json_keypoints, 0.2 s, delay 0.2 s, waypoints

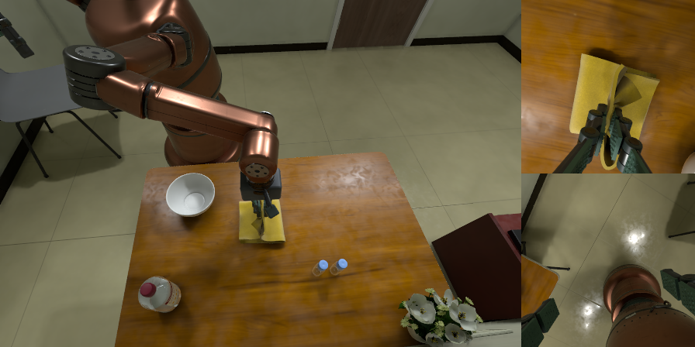R 504 81 391, 0 0 -100, 0 -100 0, 138. L 348 765 84, -3 3 -100, 66 -75 -4, 7. Camera 586 941 739, -43 -33 -84, -63 77 1
{"right": {"points": [504.3, 80.6, 510.9, 504.2, 159.9, 391.1, 504.1, 1.9, 390.7]}, "left": {"points": [351.2, 761.3, 204.0, 357.1, 755.2, 83.5, 339.0, 775.8, 84.7]}}

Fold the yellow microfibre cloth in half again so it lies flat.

{"right": {"points": [504.4, 80.5, 511.1, 504.4, 159.9, 391.3, 504.2, 1.9, 390.8]}, "left": {"points": [332.0, 784.6, 224.0, 337.9, 778.5, 103.5, 319.8, 799.1, 104.7]}}
